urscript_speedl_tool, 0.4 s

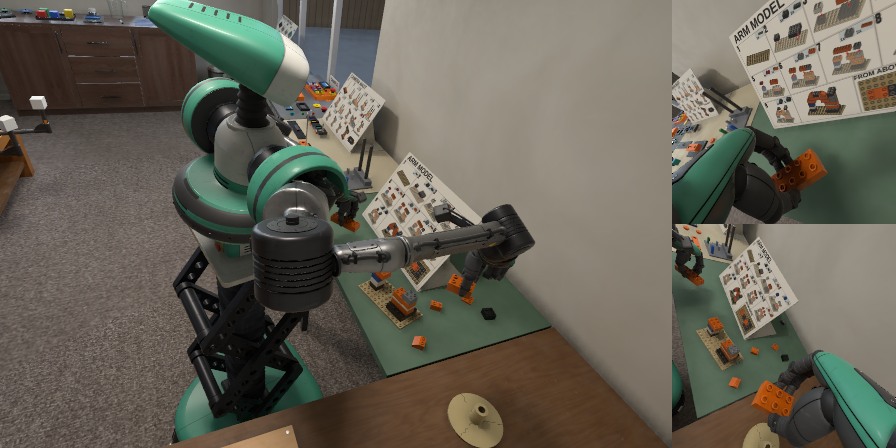R 320 530 536, -8 100 -5, 52 8 85, 25, tips 15 25 124, 24 65 126, 6 66 125, -10 43 56, -22 41 51. L 115 749 1012, 0 100 0, -57 0 -82, 25, tips 16 -25 124, 25 -65 125, 7 -65 125, -10 -43 56, -22 -42 51. Base. Camera 884, 7 60 79, 99 -11 0

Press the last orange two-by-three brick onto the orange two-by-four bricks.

speedl(in_tool([0.000, 0.000, 0.000, 0.00, 0.00, 0.00]), a=5) # right
rq_move(227) # right
set_thumb([0.000, 0.000, 0.000]) # right
set_index([0.000, 0.000, 0.000]) # right
set_middle([0.000, 0.000, 0.000]) # right
set_ring([0.000, 0.000, 0.000]) # right
set_little([0.000, 0.000, 0.000]) # right
speedl(in_tool([0.000, 0.000, 0.000, 0.00, 0.00, 0.00]), a=5) # left
rq_move(227) # left
set_thumb([0.000, 0.000, 0.000]) # left
set_index([0.000, 0.000, 0.000]) # left
set_middle([0.000, 0.000, 0.000]) # left
set_ring([0.000, 0.000, 0.000]) # left
set_little([0.000, 0.000, 0.000]) # left
set_base([0.000, 0.019, -0.308])
